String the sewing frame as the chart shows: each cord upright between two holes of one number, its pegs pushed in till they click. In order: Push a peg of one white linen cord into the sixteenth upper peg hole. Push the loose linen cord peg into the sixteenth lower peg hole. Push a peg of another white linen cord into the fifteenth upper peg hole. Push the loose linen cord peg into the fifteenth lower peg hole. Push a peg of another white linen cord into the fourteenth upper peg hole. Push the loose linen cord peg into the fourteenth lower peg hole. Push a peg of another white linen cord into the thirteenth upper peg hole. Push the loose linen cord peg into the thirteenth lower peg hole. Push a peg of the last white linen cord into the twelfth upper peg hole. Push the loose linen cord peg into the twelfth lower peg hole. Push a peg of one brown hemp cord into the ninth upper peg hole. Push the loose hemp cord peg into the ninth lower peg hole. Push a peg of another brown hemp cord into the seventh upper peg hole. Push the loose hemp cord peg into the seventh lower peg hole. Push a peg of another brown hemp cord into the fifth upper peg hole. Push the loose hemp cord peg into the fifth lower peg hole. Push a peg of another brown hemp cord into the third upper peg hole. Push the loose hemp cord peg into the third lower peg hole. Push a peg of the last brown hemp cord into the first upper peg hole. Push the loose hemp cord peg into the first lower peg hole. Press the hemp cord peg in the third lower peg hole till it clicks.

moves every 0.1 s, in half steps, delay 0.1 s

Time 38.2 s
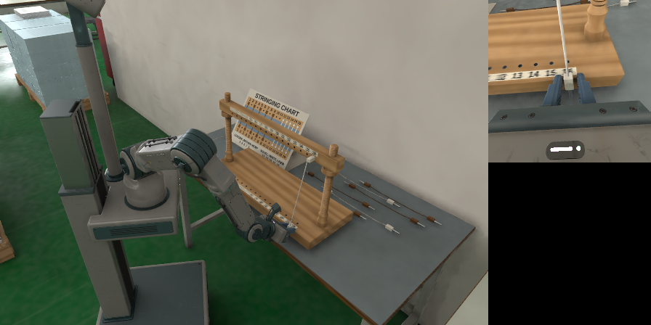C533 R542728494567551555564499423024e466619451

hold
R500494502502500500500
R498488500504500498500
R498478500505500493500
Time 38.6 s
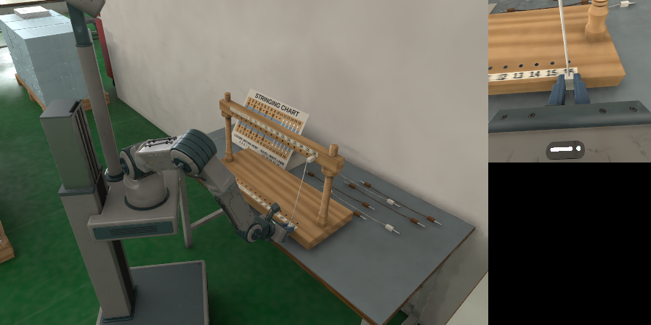C533 R542728494567550555564499423013e466619451

R500470500509498491500
R500462502511498489500
R502460502511500487500
R505462506509500487500
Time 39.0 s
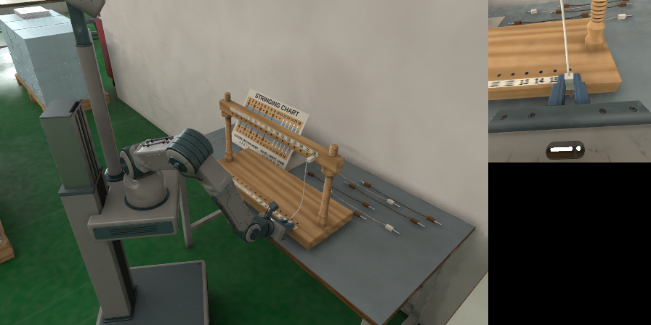C533 R542721494570542558564500423013e463618449

R509470509507500491500e491500491
R515480512506500495500
R520488516
R522494518
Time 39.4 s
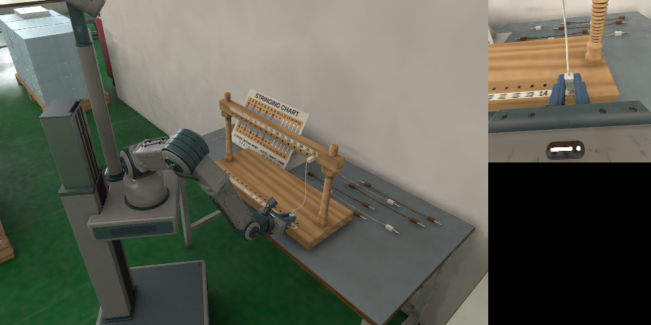C533 R544716496572535560564500423013e462617448

R522496518500500498500
R520496516
R518496516
R513498513
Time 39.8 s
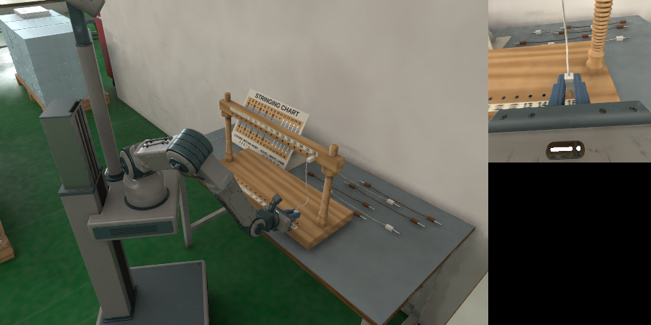C533 R549715500572534560564500423013e465618451

R507500507
hold
R502500502
hold
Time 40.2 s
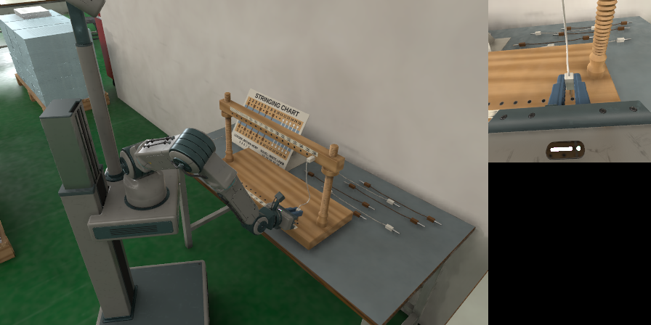C533 R550715501572534560564499423013e466618451

R500500500
hold
hold
hold
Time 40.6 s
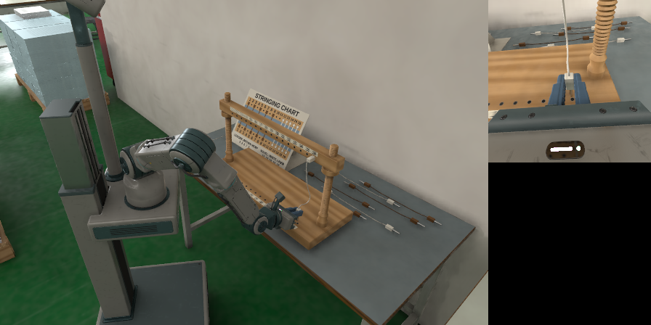C533 R550715501572534560564499423013e466618451

R500500498
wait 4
R500504502498500502500
R502506502
R502506500
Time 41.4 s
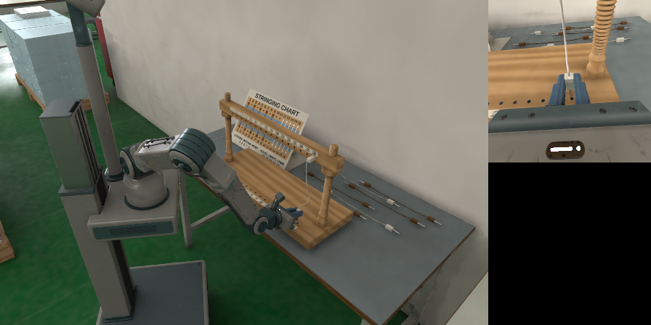C533 R550715501572535560564499423013e466618452

R500508500
R500508500
R500508500
R500508500
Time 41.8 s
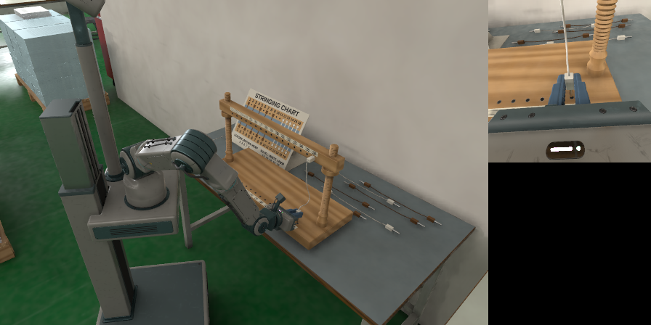C533 R550717501572535560564499423013e467620451

R500506500
R500506500
R498508500
R498508500
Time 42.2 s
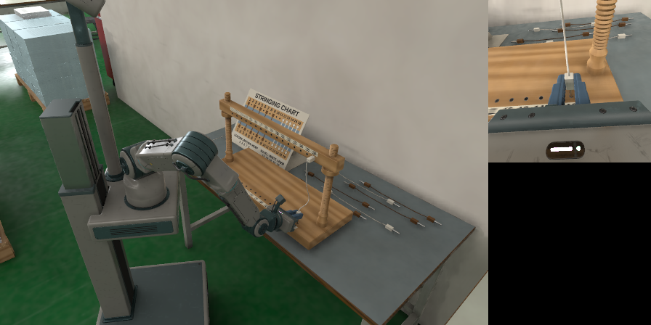C533 R550718501572535560564499423013e467621451

R500510500
R500510500
R500512498
R500512498
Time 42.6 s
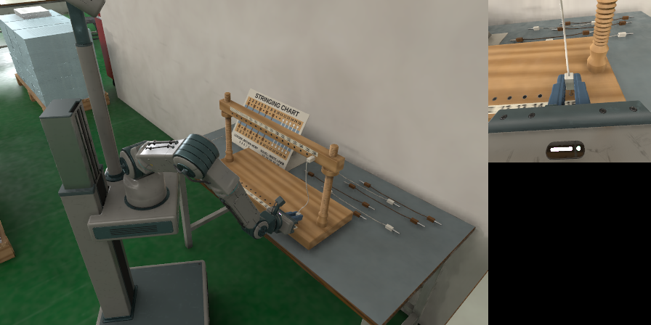C533 R550720501572535560564499423013e468623450

R500514498
R500514500
R498512500
R498512500
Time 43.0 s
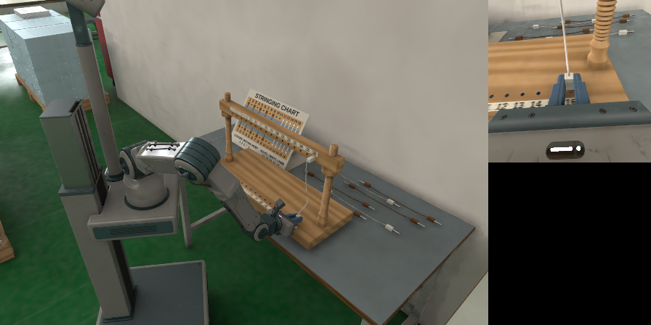C533 R550722501572535560564499423013e469625450

R498516500
R498518500
R498516500
R500514500
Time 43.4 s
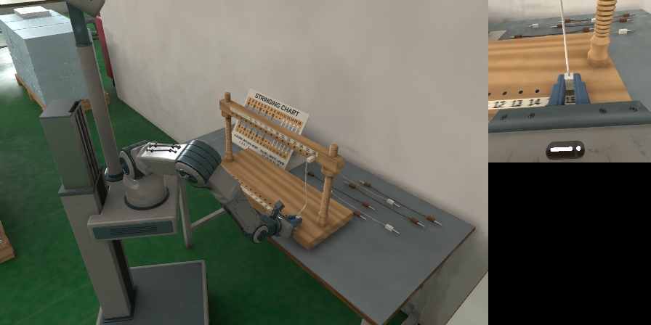C533 R550724501572534560564499423013e470627449

R500514500
hold
R498506500
R498502500
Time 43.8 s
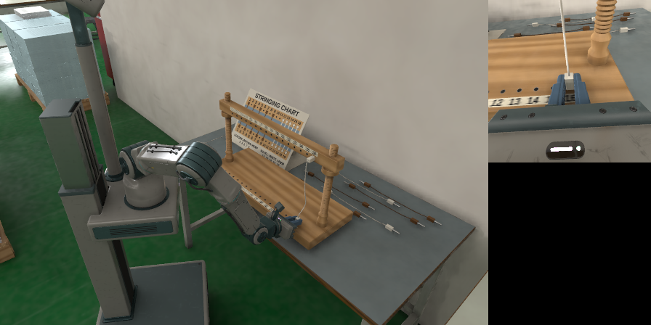C533 R550725501572534560564499423013e470628449

R498498500
R498494500
R498492500
hold
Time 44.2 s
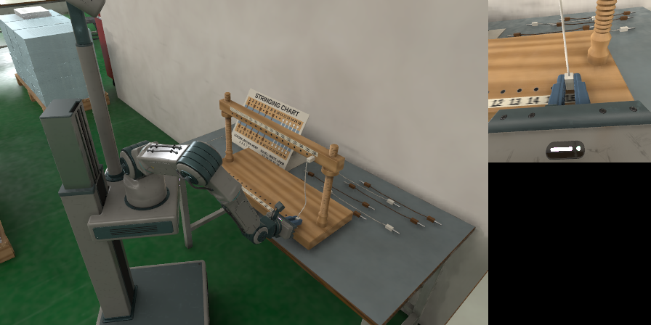C533 R550725501572535560564500423013e470627449

hold
hold
R498500500
hold
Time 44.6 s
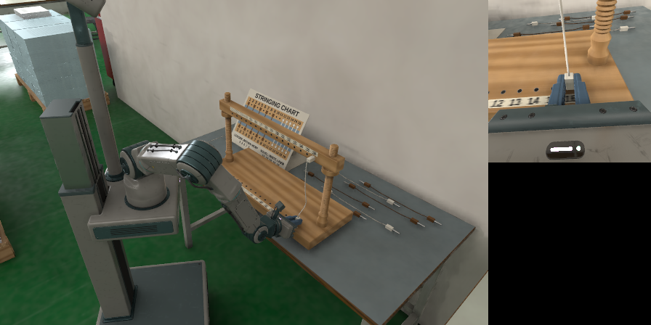C533 R550725501572535560564500423013e470626450

hold
hold
R500500500500500502514
R500500500500500502513
R500498500
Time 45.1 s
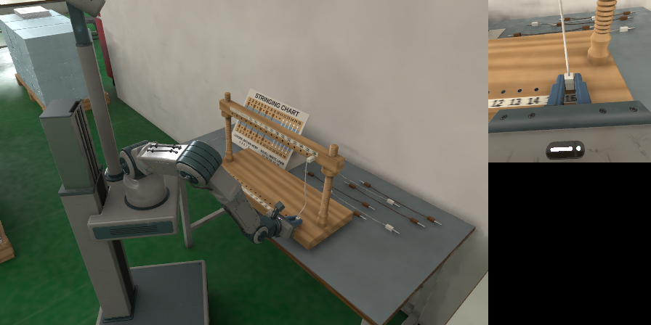C533 R550725501572535560564500423027e470627449

hold
R498498498
R496496496
R491492493
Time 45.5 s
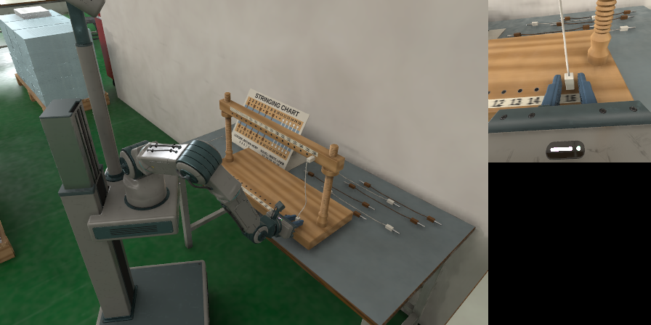C533 R550725501572536560564500423026e469626449

R487490489
R480490486500498500500
R475490489498494500500
R469488495496488502500
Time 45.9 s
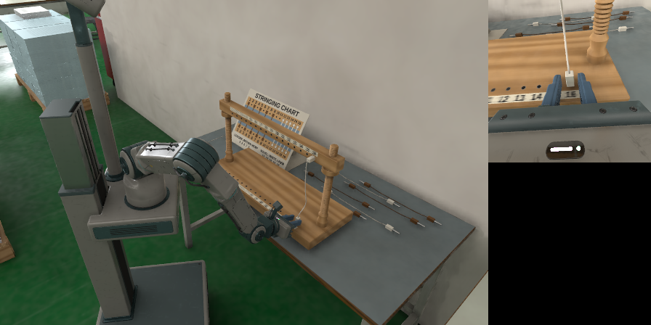C533 R547723499571536560565500424026e467623449

R464488504495482507500
R459490511495476511500
R456490517493470513500
R454490521491466513500
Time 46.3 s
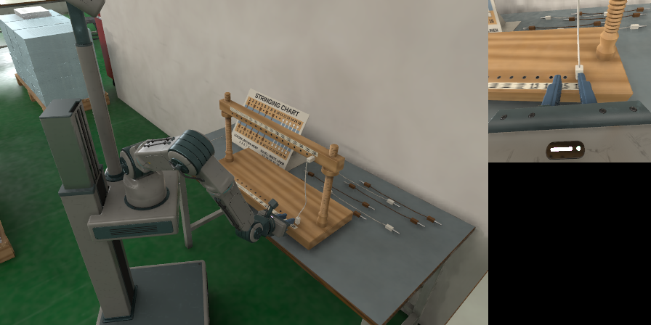C533 R540721499562540567573500432026e465618451

R454490521491466513500
R452490521491466513500
R450490522491466513500
R449488526489466513500
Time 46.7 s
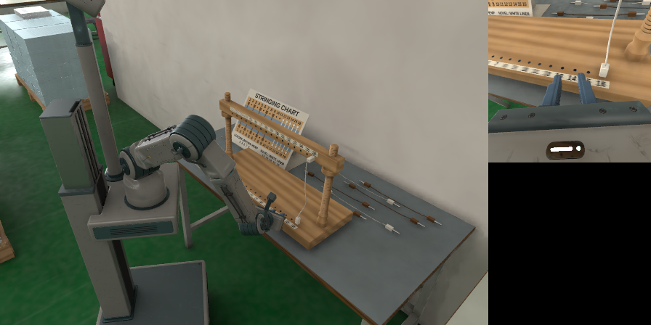C533 R530719503541550577587504451026e466611458

R446488536489466511500
R443486549487466510500
R442488561485466506500
R442488571484466504500
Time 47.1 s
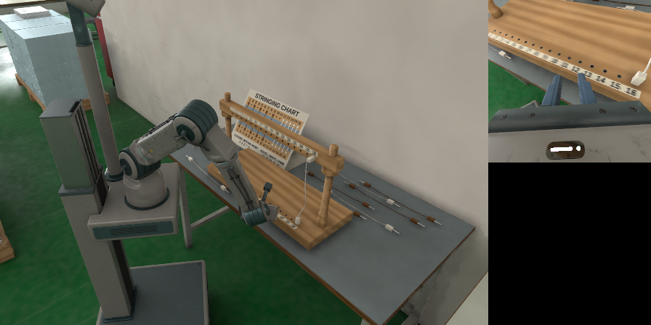C533 R517716512515560579597509475026e467602470

R440490577482466504500
R440488579482468504500
R442488579482468504500
R442490577484468504500
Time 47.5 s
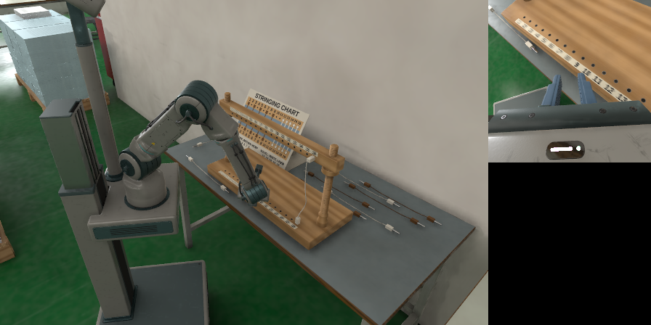C533 R506714526497568573599509495026e467596481

R440490575486470502500
R438490575486474500500
R436494576488478497500
R438498575489480495500
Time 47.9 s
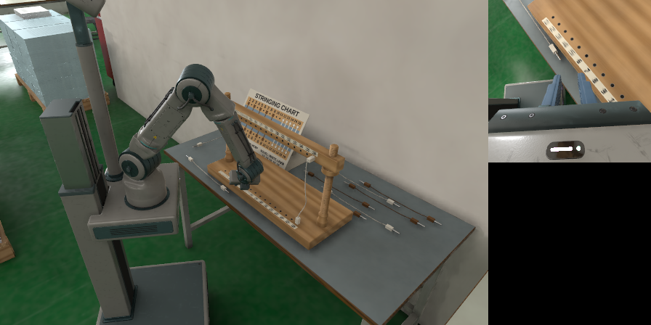C533 R492712544481577561598510517026e463588498

R440498575491482495500
R440494575491480495500
R438492577491480495500
R438492577491482495500
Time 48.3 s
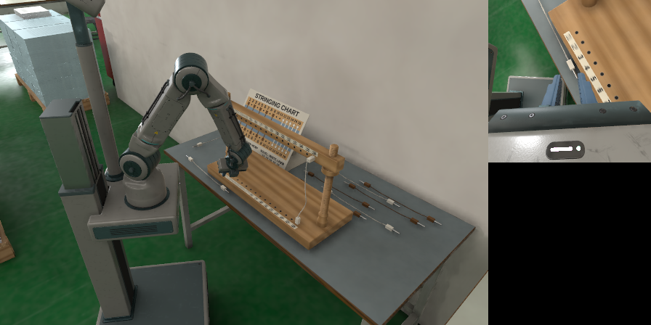C533 R480711558477581554595508529026e460585506

R436494578491482493500
R436496580491482493500
R436500580493484495500
R440506579495486494500
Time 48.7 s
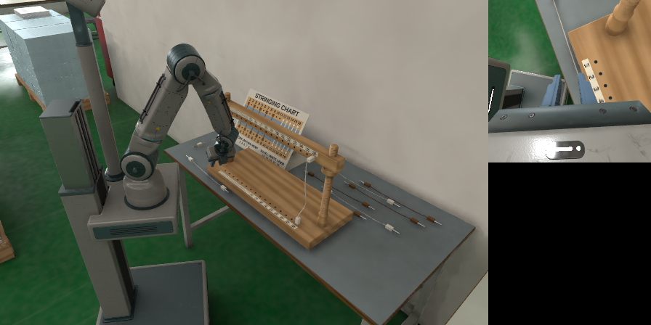C533 R465710577474586544590506542026e454581520

R445510581497488494500
R447514582497488494500
R445516581498490496500
R442516579498490496500
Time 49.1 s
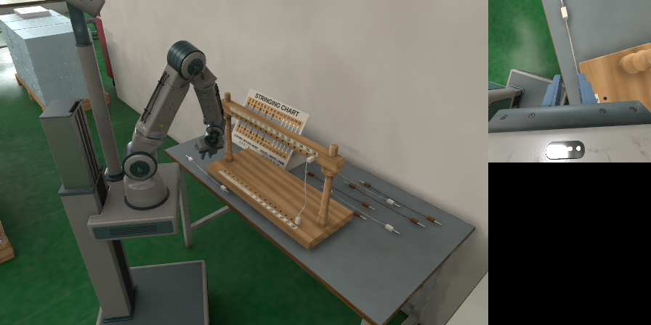C533 R454712591473588540587504549026e455583529

R444516579499490494500
R448520578499490494500
R454528578499492494500
R460536575500492496500
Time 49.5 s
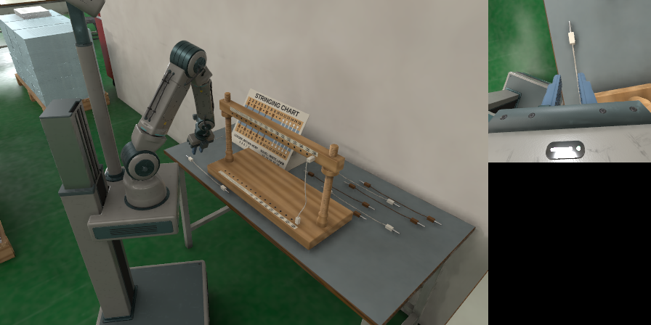C533 R441717610474590536583502556026e453588548

R469540566500494496500
R479538551500496496500
R486530534
R492520521500498500500
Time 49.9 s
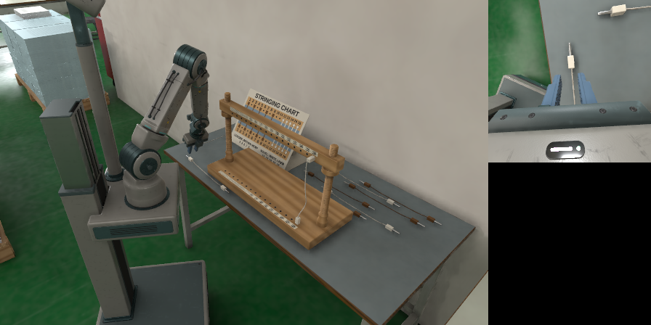C533 R435725623475591534580500560026e453595560

hold
R500502502
hold
hold
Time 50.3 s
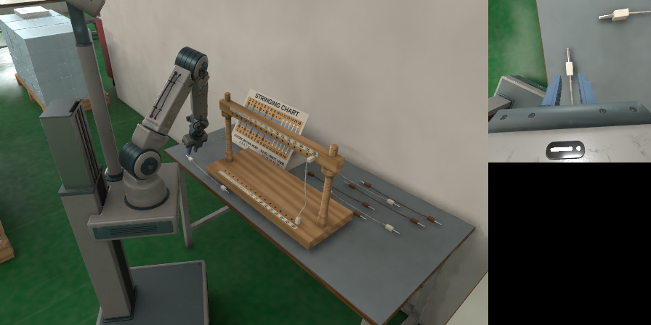C533 R435727624474590534580500560026e453597562

hold
R498504500
R496512502
R495522507
R493528509500500498500
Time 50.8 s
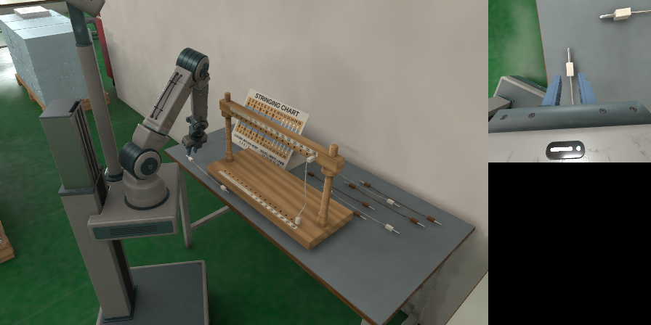C533 R434728625474590534580500560026e454597562

R491536509
R491540511
R493538511
R495534509
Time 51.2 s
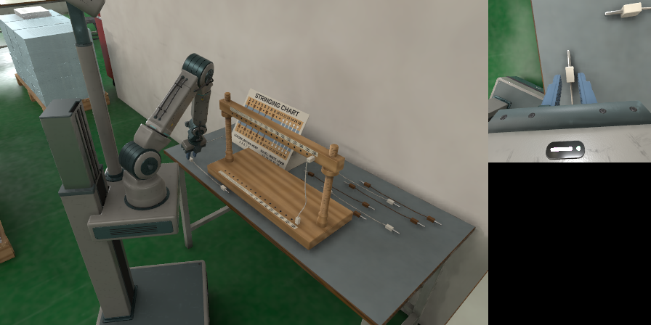C533 R432737627475591534580500560026e458606568

R494524505
R496514504
hold
hold
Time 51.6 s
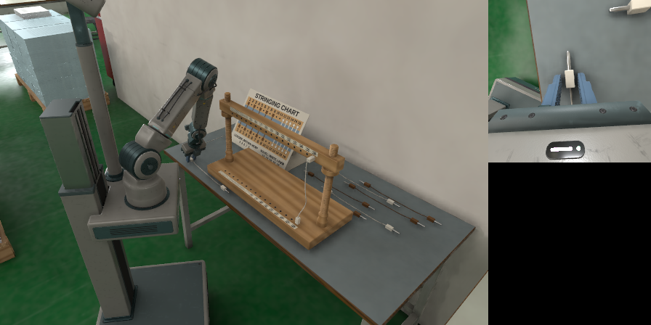C533 R431740628475591534580500560026e460609570

R498500504502500500474
R496498504
hold
hold
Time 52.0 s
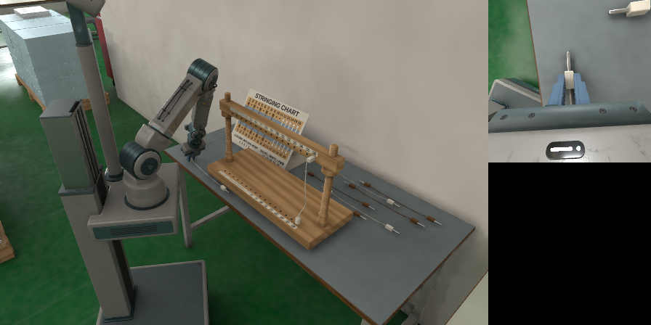C533 R431740629475591534580499560013e461609570

hold
hold
R500494498
R500488496
R501480492
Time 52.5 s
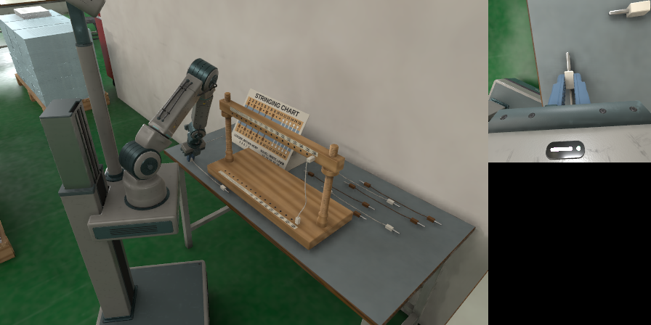C533 R431739628475590534580499560013e460608569

R505476489500502500500
R506468485
R508460483500502500500
R508452479498504500500
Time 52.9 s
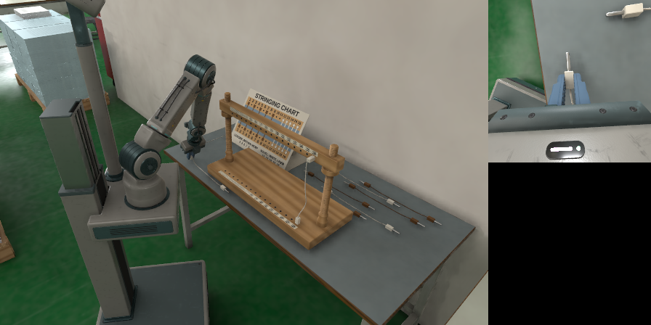C533 R432734626475590535580499559013e457602565

R509446473498504500500
R511436469500504500500
R516430464500504500500
R518424462500506500500e450438435
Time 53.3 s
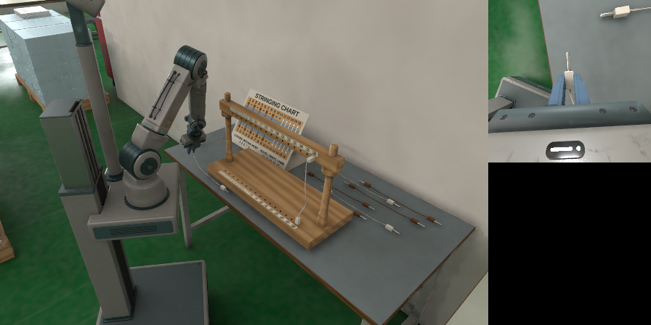C533 R434723621476591535582499557013e452593558

R518420462500506500500
R519422458500508500500
R523424453498510500500
R527426453498510500500
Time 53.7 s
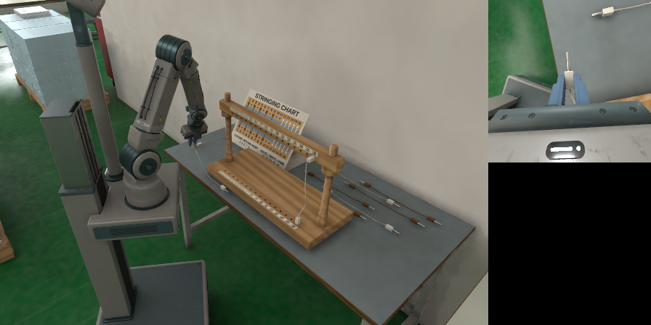C533 R438707613478591537585499553013e440580544

R529426451500510500500
R533430450500512500500
R536434448500514500500
R541436449500516502500
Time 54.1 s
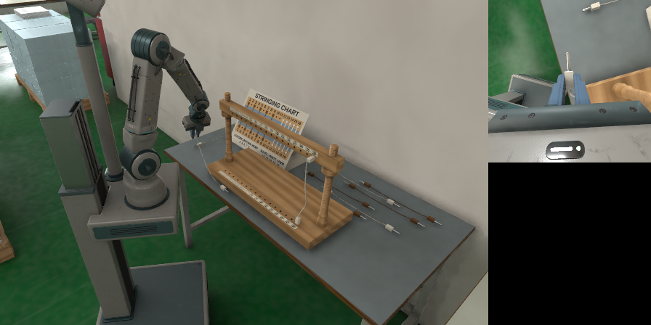C533 R444691603482591538589499546013e426573529

R545436449500516500500
R546438447498518500500
R548442444498518500500
R548446444500520500500
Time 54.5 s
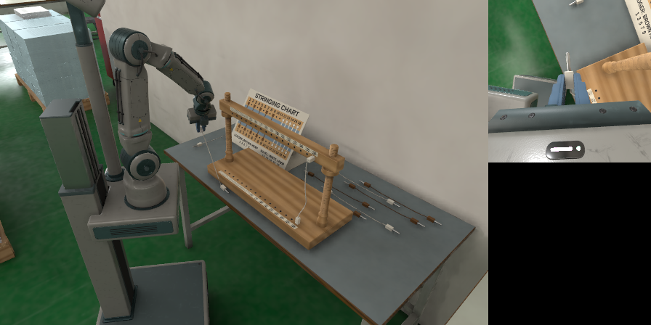C533 R454676590487591540594499533013e412570516

R548448444500522500500
R550452442500524500500
R552456442498526500500
R553464438498528500500
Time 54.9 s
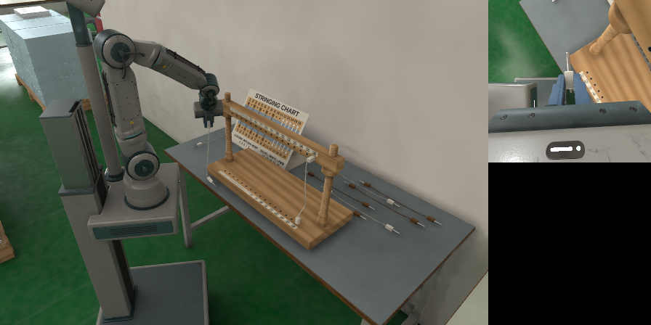C533 R465666578493590542599499517013e404570511

R555468435500528500500
R557472435500528500500
R557476435500528500500
R559482437498530500500
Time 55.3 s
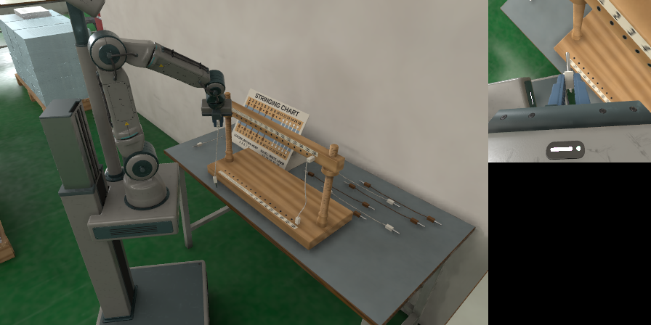C533 R475660566501590543600500499013e401570510

R561488435498530498500
R561494433500530498500
R558494429500528500500
R558496425500528500500
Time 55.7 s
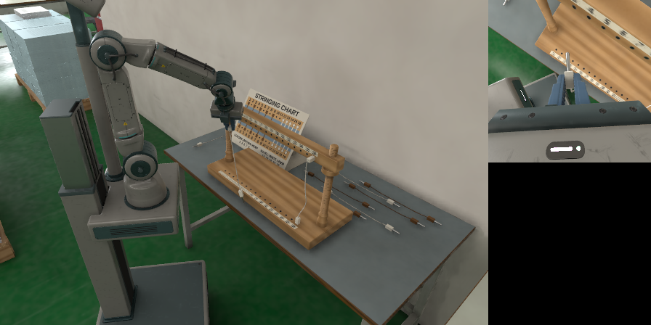C533 R489657551511590541597499475013e404570510

R562496423500528500500
R562496425500526500500
R562496427498526498500
R560498429498526498500
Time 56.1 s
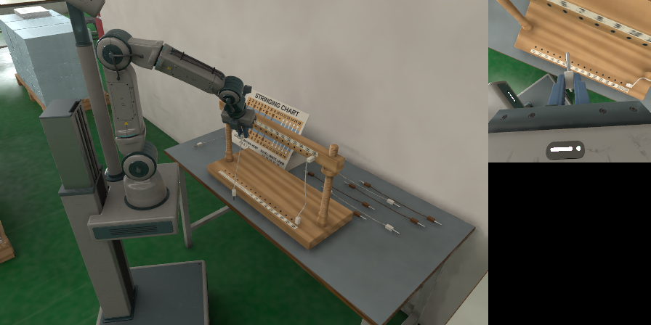C533 R501656537518590539591500459013e409569511

R560498427500526500500
R562500429500524500500
R563504431500522500500
R559506437500522498500
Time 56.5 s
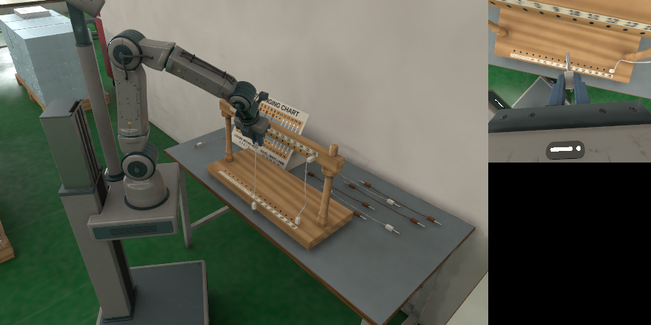C533 R514655522524591535582500443013e418570511

R554506442500520498500
R549506448498518500500
R545508455500516500500
R542508465500514500500
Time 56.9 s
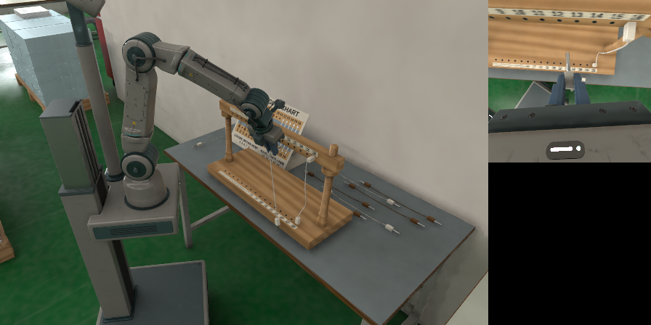C533 R526657508529591530572500431013e431572510

R537508472500512498500
R534508480498510498500
R531510487500508500500
R527508493500506500500
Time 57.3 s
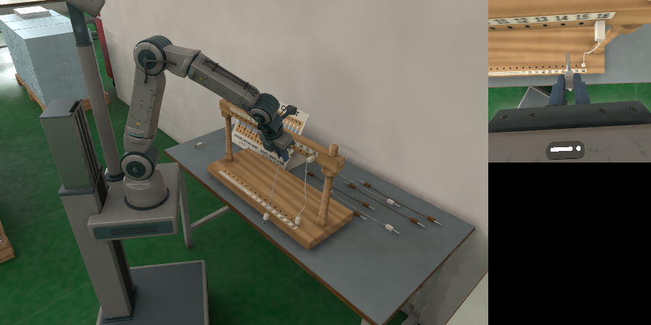C533 R534659503532591527566499425013e437574509

R524508497
R518504502500502498500
R517504506
R513502507
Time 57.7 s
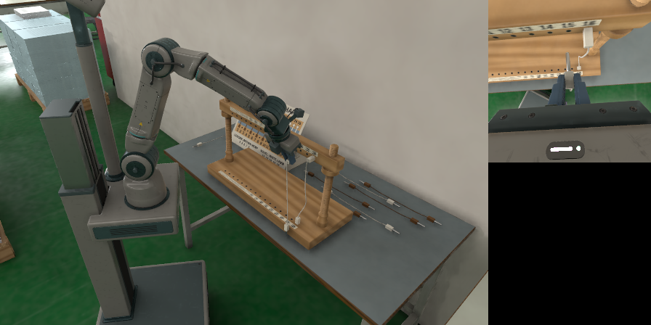C533 R539660502533591527564499423013e441575509

R511502507
R509502507
R509502507
hold
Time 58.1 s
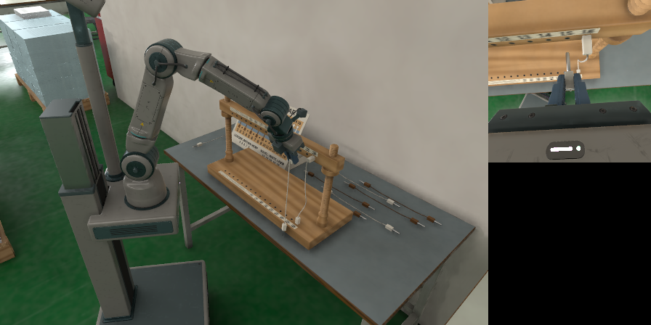C533 R541661504533590527564499423013e443576510

R502500504
hold
hold
hold
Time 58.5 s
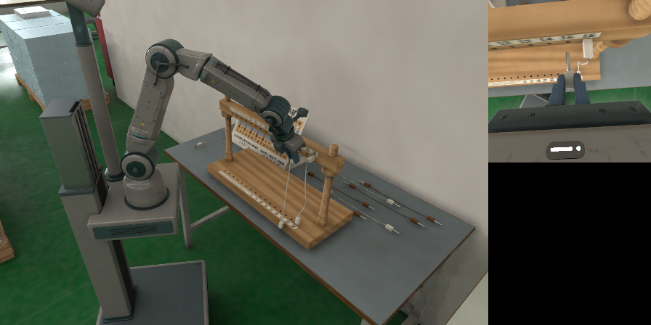C533 R542661505533590527564499423013e443576510

hold
hold
hold
hold
